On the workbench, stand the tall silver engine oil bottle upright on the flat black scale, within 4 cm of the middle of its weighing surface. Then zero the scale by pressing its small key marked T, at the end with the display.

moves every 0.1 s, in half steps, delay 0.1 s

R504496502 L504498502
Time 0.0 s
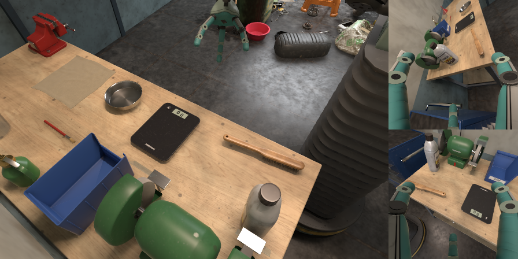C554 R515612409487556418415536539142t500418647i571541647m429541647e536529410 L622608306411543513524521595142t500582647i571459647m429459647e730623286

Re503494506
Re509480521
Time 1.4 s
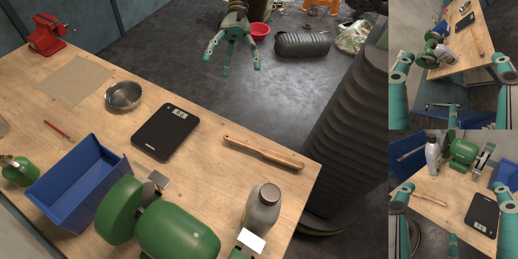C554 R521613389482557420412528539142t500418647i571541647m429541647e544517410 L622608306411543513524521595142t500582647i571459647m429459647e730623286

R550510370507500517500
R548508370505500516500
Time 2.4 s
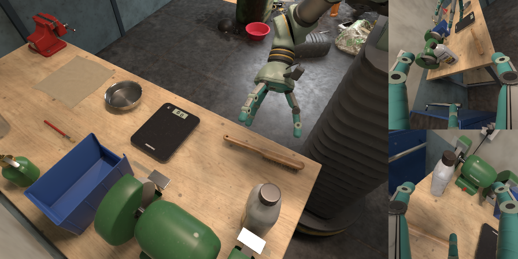C554 R537618338471559425408505539142t500418647i571541647m429541647e575523357 L622608306411543513524521595142t500582647i571459647m429459647e730623286

R527504433
R516502461502500505500
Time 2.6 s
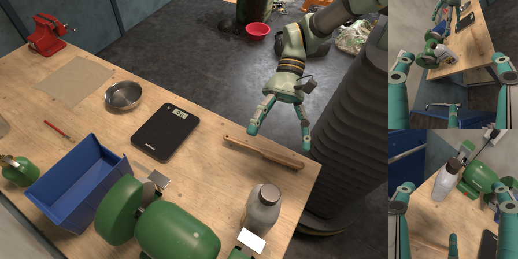C554 R540618331469559426408502540142t500418647i571541647m429541647e586525350 L622608306411543513524521595142t500582647i571459647m429459647e730623286

hold
hold
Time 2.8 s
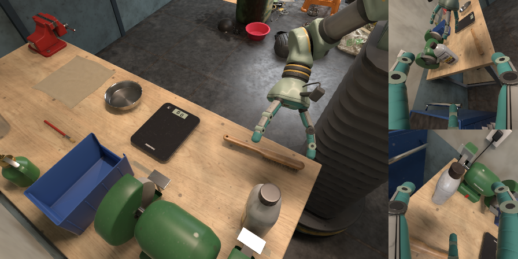C554 R542619327468559426408500539142t500418647i571541647m429541647e592527346 L622608306411543513524521595142t500582647i571459647m429459647e730623286

hold
hold
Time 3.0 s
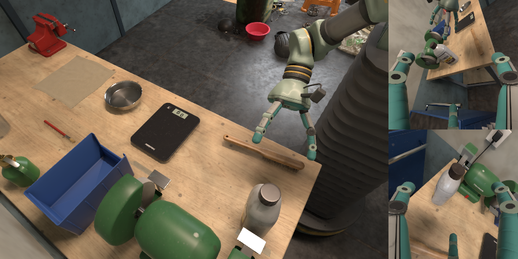C554 R542619327468559426408500540142t500418647i571541647m429541647e593527346 L622608306411543513524521595142t500582647i571459647m429459647e730623286

hold
hold
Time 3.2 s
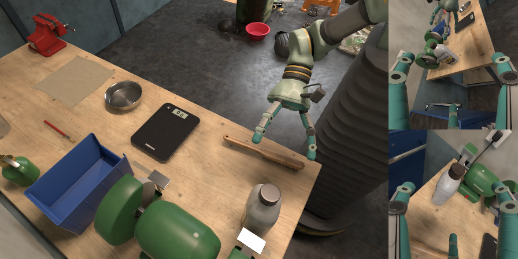C554 R541619327468559426408500540142t500418647i571541647m429541647e593527346 L622608306411543513524521595142t500582647i571459647m429459647e730623286

hold
R499496506
R498496508
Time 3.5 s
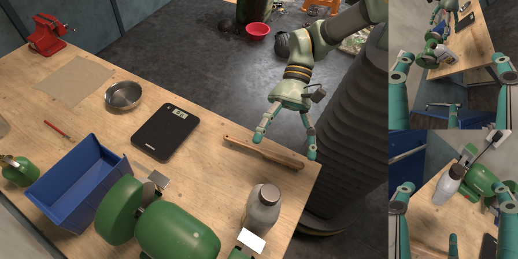C554 R542619327468559426408500540142t500418647i571541647m429541647e593527346 L622608306411543513524521595142t500582647i571459647m429459647e730623286

hold
R499496506
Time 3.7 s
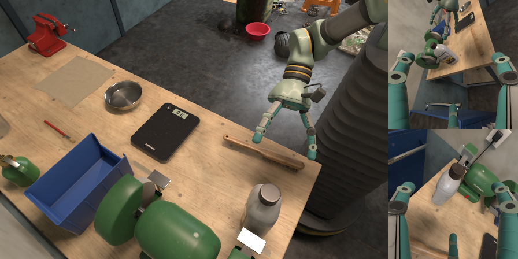C554 R542618327468559426408500540142t500418647i571541647m429541647e593527346 L622608306411543513524521595142t500582647i571459647m429459647e730623286

hold
hold
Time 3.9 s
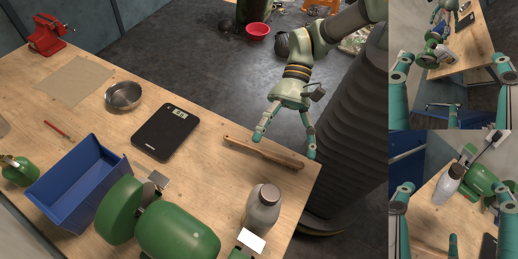C554 R541618327468559426408500540142t500418647i571541647m429541647e593527346 L622608306411543513524521595142t500582647i571459647m429459647e730623286

R495518488e501530485
R487542473500498500500e498556470
